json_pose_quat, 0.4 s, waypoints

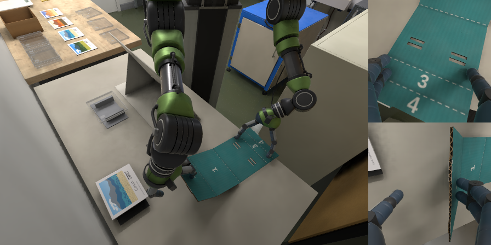R 564 -250 118, -11 26 -96, -37 88 29, 82, tips 0 -51 146, 12 49 147, -12 49 147. L 422 81 21, 47 -48 -74, -75 -66 -5, 119, tips 0 68 146, 12 -67 146, -12 -67 146. Base. Camera 771 -284 654, -61 14 -78, 17 98 5
{"right": {"position": [0.564, -0.250, 0.118], "rotation": [0.030, 0.197, -0.970, -0.142], "gripper": 0.082, "thumb": [0.000, -0.051, 0.146], "index": [0.012, 0.049, 0.147], "middle": [-0.012, 0.049, 0.147]}, "left": {"position": [0.422, 0.081, 0.021], "rotation": [0.127, 0.845, -0.394, 0.339], "gripper": 0.119, "thumb": [0.000, 0.068, 0.146], "index": [0.012, -0.067, 0.146], "middle": [-0.012, -0.067, 0.146]}, "base": [0.000, 0.000, 0.000]}

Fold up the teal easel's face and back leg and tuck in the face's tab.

{"right": {"position": [0.535, -0.179, 0.116], "rotation": [0.043, 0.192, -0.955, -0.222], "gripper": 0.083, "thumb": [0.000, -0.050, 0.146]}, "left": {"position": [0.420, 0.080, 0.011], "rotation": [0.119, 0.846, -0.395, 0.338], "gripper": 0.118, "index": [0.012, -0.068, 0.147], "middle": [-0.012, -0.068, 0.147]}}
